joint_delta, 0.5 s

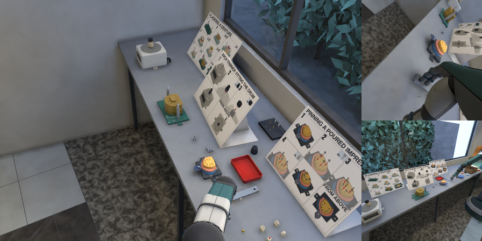R joints 38 42 84 24 -30, 568 -404 838, -23 -21 -95, 96 -24 -18, 80, tips 15 0 124, 21 94 125, 4 94 125. Torso joints 527. Base. Camera -83 30 1940, 70 -27 -66, -36 -93 0

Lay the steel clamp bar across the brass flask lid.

R500508500493500501t500499500i500500500m500500500 B500500500
